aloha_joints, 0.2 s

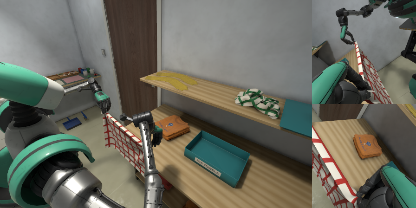R joints 48 76 -30 135 77 -82 32, 389 -228 264, -13 -5 -99, 93 34 -14, 0, tips 15 36 123, 22 47 125, 3 44 124, -13 47 122, -28 49 109. L joints 48 70 -36 107 128 -82 -62, 390 212 261, -9 -26 -96, 6 96 -27, 0, tips 16 -42 125, 22 -50 126, 7 -48 126, -13 -47 122, -28 -48 109. Torso joints 279. Base. Camera 45 -592 786, 63 59 -51, 67 -74 -1
[0.846, 1.223, -0.621, 1.866, 2.226, -1.434, -1.080, 0.00, 0.016, -0.042, 0.125, 0.022, -0.050, 0.126, 0.007, -0.048, 0.126, -0.013, -0.047, 0.122, -0.028, -0.048, 0.109, 0.843, 1.334, -0.524, 2.350, 1.348, -1.437, 0.553, 0.00, 0.015, 0.036, 0.123, 0.022, 0.047, 0.125, 0.003, 0.044, 0.124, -0.013, 0.047, 0.122, -0.028, 0.049, 0.109, 0.279, 0.000, 0.000, 0.000]

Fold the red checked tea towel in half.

[0.846, 1.223, -0.621, 1.866, 2.226, -1.435, -1.080, 0.01, 0.019, -0.072, 0.110, 0.019, -0.031, 0.117, 0.005, -0.038, 0.121, -0.013, -0.047, 0.121, -0.028, -0.048, 0.109, 0.844, 1.334, -0.524, 2.350, 1.348, -1.438, 0.553, 0.00, 0.018, 0.057, 0.114, 0.019, 0.032, 0.117, 0.005, 0.039, 0.121, -0.013, 0.047, 0.122, -0.028, 0.049, 0.109, 0.279, 0.000, 0.000, 0.000]
